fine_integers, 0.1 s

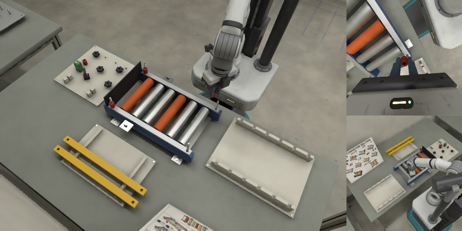R 329 78 980, 0 -1 -100, -90 44 0, 19. Base. Camera 911 269 1722, -46 -29 -84, -56 83 2
32913,7812,98036,16550,-26644,109,1852,0,0,0

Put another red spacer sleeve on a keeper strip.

32852,9863,97720,16557,-26690,-43,971,4,2,1
